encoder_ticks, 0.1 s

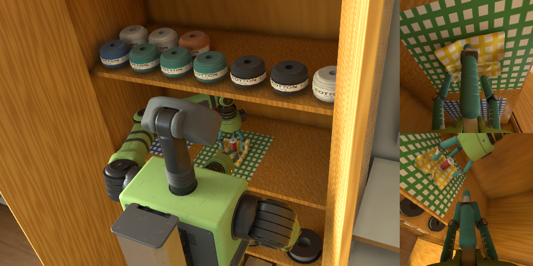R joints 33 -2 -74 126 -38 -111 -36, 429 51 123, 94 0 -35, 35 0 94, 24. L joints 82 26 -80 74 80 -91 -26, 574 127 41, 6 -2 -100, -96 -29 -5, 75. Torso joints 681. Camera -535 -449 1073, 67 43 -61, 45 -88 -13
2426,2029,1203,3486,1611,782,1642,24,2981,2340,1133,2893,2954,1017,1755,75,681

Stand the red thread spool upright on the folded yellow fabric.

2426,2029,1203,3486,1611,781,1642,24,2986,2340,1135,2894,2957,1013,1756,75,681
